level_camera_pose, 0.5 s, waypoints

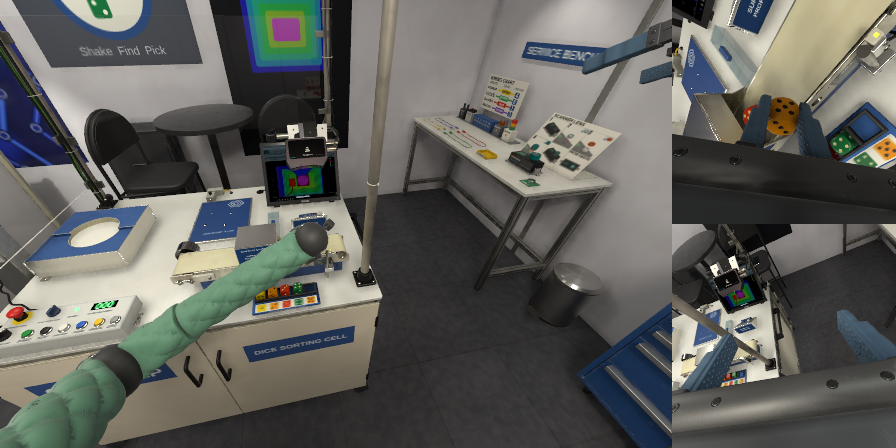R 437 59 454, -22 49 84, 98 14 17, 110. L -114 587 626, -24 73 64, 45 67 -59, 29. Base. Camera 1603, 0 62 79, 100 0 0
R609515364478549584598514517110 L472647407476573564545567441029 B500500500

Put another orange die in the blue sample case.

L477654397479549585590544497019 B500499500
